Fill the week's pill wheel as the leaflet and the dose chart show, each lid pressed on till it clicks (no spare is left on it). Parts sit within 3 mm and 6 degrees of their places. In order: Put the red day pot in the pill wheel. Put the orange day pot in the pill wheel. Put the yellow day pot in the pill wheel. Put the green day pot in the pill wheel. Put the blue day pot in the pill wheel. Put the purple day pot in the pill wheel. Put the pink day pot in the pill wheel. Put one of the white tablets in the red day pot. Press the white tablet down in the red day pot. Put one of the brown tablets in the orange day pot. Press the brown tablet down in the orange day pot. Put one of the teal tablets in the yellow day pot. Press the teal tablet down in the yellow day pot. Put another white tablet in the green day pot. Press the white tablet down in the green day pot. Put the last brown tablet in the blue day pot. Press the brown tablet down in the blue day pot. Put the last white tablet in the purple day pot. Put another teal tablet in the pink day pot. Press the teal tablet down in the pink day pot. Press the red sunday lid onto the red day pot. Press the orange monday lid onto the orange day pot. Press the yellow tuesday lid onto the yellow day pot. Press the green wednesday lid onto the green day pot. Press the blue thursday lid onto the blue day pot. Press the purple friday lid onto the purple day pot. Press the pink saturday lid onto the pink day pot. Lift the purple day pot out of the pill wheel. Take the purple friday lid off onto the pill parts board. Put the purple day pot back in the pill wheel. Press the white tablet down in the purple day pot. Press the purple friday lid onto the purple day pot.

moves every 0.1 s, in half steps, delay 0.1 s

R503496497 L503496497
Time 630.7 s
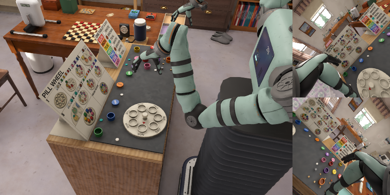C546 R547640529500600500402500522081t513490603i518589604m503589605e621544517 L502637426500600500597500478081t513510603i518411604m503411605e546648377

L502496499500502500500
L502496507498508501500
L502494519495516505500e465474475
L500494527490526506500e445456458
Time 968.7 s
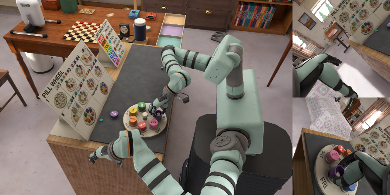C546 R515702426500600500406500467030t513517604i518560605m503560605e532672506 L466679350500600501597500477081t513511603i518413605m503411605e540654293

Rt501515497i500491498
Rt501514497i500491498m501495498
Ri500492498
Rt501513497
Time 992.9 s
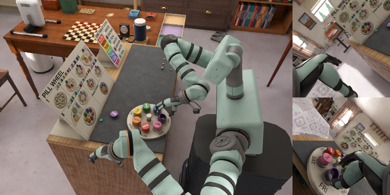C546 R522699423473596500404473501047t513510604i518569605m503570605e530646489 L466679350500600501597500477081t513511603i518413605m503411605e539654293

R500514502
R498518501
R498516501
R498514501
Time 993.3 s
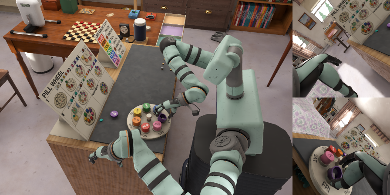C546 R521703423472596500404472500047t513510604i517569605m503569605e529649490 L466679350500600501597500477081t513511603i518413605m503411605e539654293

R500510500
R502504500
hold
hold
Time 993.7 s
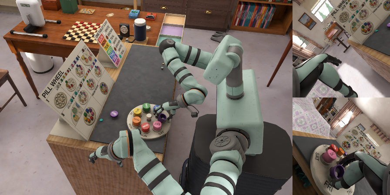C546 R521705423472596500404472500047t513510604i517569605m503569605e528652489 L466679350500600501597500477081t513511603i518413605m503411605e539654293

Rt500503500i500497500m500497500
Rt500505500i500495500m500495500
Rt500505500m500495500
Rt500505500i500495500m500495500
Rt500504500i500495500m500495500
Rt500504500i500495500m500495500
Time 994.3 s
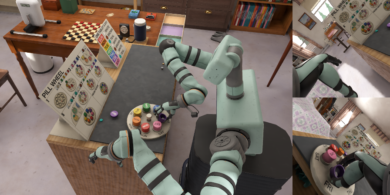C546 R521705423472596500404472500037t513514604i517564605m503564605e528652489 L466679350500600501597500477081t513511603i518413605m503411605e539654293

Rt499500500i500499500m501500500
R502494500t501516497i500491498m500496499
R502492500500498498500t503531490i500481495m500491497
R501492502500492490500t504538484i499476491m500487495
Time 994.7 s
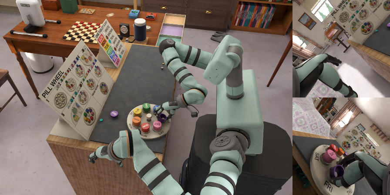C546 R521705423472596500404472500034t512516604i517562605m504562605e528652489 L466679350500600501597500477081t513511603i518413605m503411605e539654293

R500492502502488482500t504533487i499477493m500488496e502544542
R500492502503484478500t504531488m501487496
R500492502502482476500t503527491i500480495m501489497
R500492502502484474500t502522494i500483496m501491498
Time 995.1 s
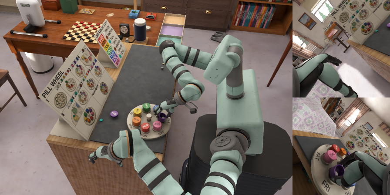C546 R520704423484599500402484491030t513519604i517562605m503561605e529658496 L466679350500600501597500477081t513511603i518413605m503411605e539654293

R498492501504484474500t501516496i500488497m500494498
R498494500504482476500t501511498i500490498m500495499
R500494500503484478500t501509498i499493498m500496499
R501494502501490488500t500507499i499495499m500497500
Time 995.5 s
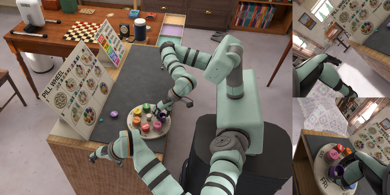C546 R520703423504600502403504478031t513518605i518561605m503561605e530663501 L466679350500600501597500477081t513511603i518413605m503411605e540654293

hold
Rt501511498i500492499m500496499
Rt501516496i500489498m500495498
hold
